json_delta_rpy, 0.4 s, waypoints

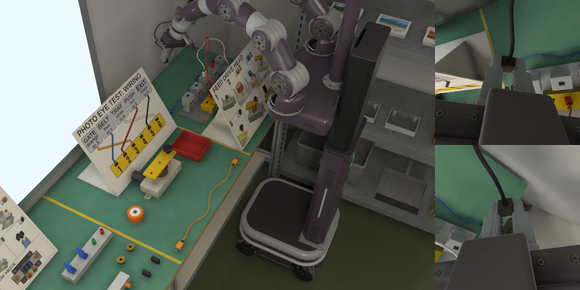R 669 -211 237, 41 -7 -91, 64 -69 34, 17. L 620 90 241, 35 17 -92, -43 -85 -31, 17. Base. Camera -289 1441 1456, 30 -61 -73, -89 -46 1

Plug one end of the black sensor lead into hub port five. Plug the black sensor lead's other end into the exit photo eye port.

{"right": {"position": {"x": -11.5, "y": 17.0, "z": 41.7}, "rotation": {"roll": 17.2, "pitch": 2.0, "yaw": -24.2}, "grip": 0.00}, "left": {"position": {"x": -11.4, "y": -17.8, "z": 54.3}, "rotation": {"roll": -15.8, "pitch": -1.7, "yaw": 24.5}, "grip": 0.00}, "base": {"forward": 0.1, "left": 0.0, "turn_left": 0.0}}
